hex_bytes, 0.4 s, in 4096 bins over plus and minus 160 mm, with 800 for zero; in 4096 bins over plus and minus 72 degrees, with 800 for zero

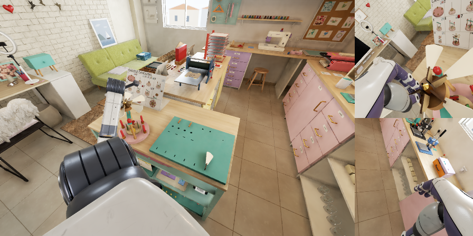R 446 298 104, 0 100 0, 93 0 38, 96, tips 15 -12 123, 21 106 124, 4 106 125, -13 107 122, -28 104 102. L -340 452 624, -10 99 13, 62 16 -77, 0, tips 14 -39 124, 23 -52 126, 5 -53 125, -10 -43 56, -22 -42 51. Head 51 42. Camera 721, 0 67 74, 100 0 0

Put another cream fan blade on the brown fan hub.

8008008008008008000008008008008008008008008008008008008008008008007FD84981F8027D46BAFFF800800800800800800800800800800800800800800800800800
